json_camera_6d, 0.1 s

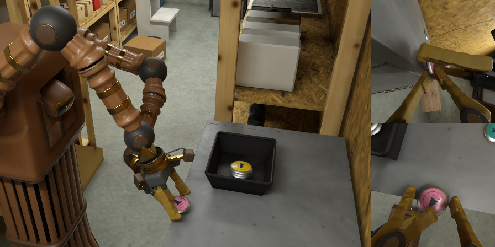R -17 199 1043, 44 81 40, -25 53 -81, 76. L -44 198 1054, 48 49 -73, 1 -83 -55, 5. Camera 1665, 1 -84 -55
{"right": {"position": [-0.017, 0.199, 1.043], "rotation": [0.864, -0.255, -0.433, -0.250, 0.531, -0.810], "gripper": 0.076}, "left": {"position": [-0.044, 0.198, 1.054], "rotation": [0.875, -0.260, 0.408, 0.010, -0.833, -0.553], "gripper": 0.005}}

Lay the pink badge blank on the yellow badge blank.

{"right": {"position": [-0.016, 0.199, 1.043], "rotation": [0.867, -0.258, -0.427, -0.242, 0.532, -0.812], "gripper": 0.071}, "left": {"position": [-0.044, 0.198, 1.054], "rotation": [0.875, -0.260, 0.408, 0.010, -0.833, -0.553], "gripper": 0.000}}
